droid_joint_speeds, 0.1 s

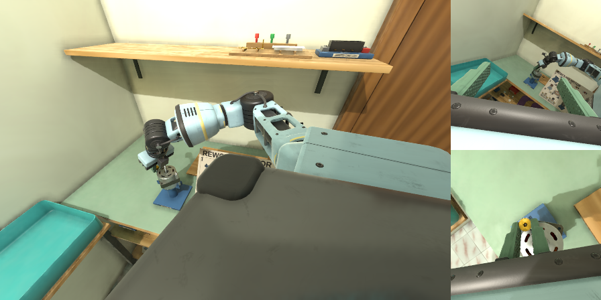R joints 98 59 -97 102 -116 66 60, 544 -345 176, 41 -6 -91, -16 -99 0, 18. L joints 3 42 64 137 -56 75 -7, 274 350 470, 62 -78 -7, -75 -62 21, 110. Torso joints 497. Base. Head -61 39. Camera 83 -74 633, 38 -68 -63, -87 -49 0

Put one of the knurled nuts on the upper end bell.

[0.01, -0.02, 0.01, 0.02, -0.01, 0.03, 0.03, 0.92, 0.00, 0.00, 0.01, 0.00, 0.00, 0.01, 0.00, 0.00, 0.000, 0.000, 0.000, 0.00, 0.00, 0.00]
